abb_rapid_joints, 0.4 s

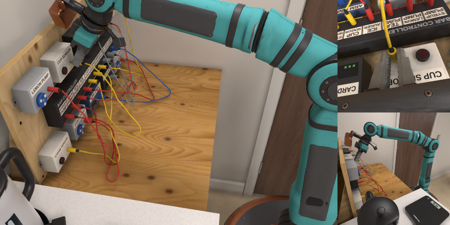R joints 34 2 83 7 66 -14, 671 -379 279, 46 -17 -87, 35 94 0, 12. Camera 555 428 738, -13 -75 -65, -98 18 -1
MoveAbsJ [33.9,2.0,82.8,7.1,66.3,-14.4], vmax, fine, tool0;
g_MoveTo 11.8;

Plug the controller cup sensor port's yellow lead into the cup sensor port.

MoveAbsJ [33.8,2.5,82.4,7.0,66.3,-14.2], vmax, fine, tool0;
g_MoveTo 0.0;
